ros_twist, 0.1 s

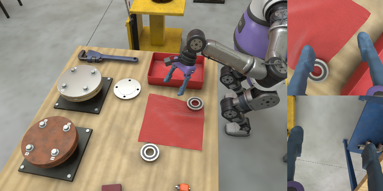R 445 6 201, 0 0 -100, 0 100 0, 100. L 497 637 108, 31 27 -91, 72 -69 4, 74. Camera 455 1271 809, 17 -62 -77, -98 -20 -6

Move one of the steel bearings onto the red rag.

right_twist: {linear: {x: 0.000, y: 0.000, z: 0.000}, angular: {x: 0.00, y: 0.00, z: 0.00}}
right_gripper: {position: 0.100}
left_twist: {linear: {x: -0.228, y: -0.004, z: -0.024}, angular: {x: 0.12, y: -0.08, z: 0.09}}
left_gripper: {position: 0.090}
